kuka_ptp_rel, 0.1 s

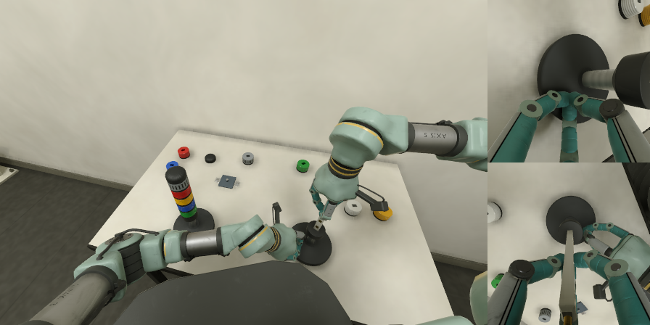R joints 87 60 -86 136 -129 114 127, 351 -265 939, 1 -2 -100, -3 100 -2, 1, tips 0 -9 146, 11 6 145, -4 2 145. L joints 47 4 -87 105 -165 71 0, 335 -219 774, 13 -64 -76, 15 -74 65, 0, tips 0 6 146, 5 -2 146, -5 -2 146. Torso joints 355. Base. Head -10 45. Camera 105 -16 1392, 69 -12 -71, -18 -98 0

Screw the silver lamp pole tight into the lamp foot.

R: PTP_REL {A1 -0.56, A2 0.00, A3 0.69, A4 -0.13, A5 -0.31, A6 0.56, A7 3.63}
R: GRIP(38.2)
L: GRIP(50.1)
